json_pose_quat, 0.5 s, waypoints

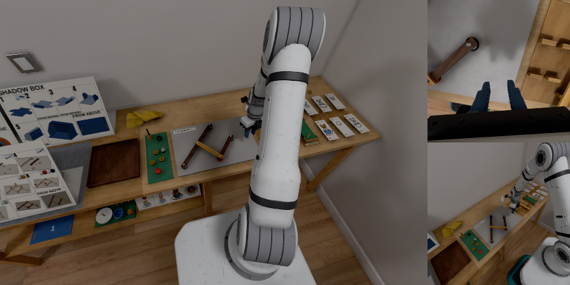R 521 -177 97, 0 1 -100, 31 -95 -1, 30. Base. Head -14 53. Camera -4 132 803, 58 -14 -80, -24 -97 0
{"arm": {"position": [0.521, -0.177, 0.097], "rotation": [0.003, -0.987, -0.158, -0.001], "gripper": 0.030}, "base": [0.000, 0.000, 0.000], "head": [-0.243, 0.925]}

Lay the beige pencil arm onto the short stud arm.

{"arm": {"position": [0.520, -0.356, 0.083], "rotation": [0.001, -1.000, -0.010, 0.000]}}
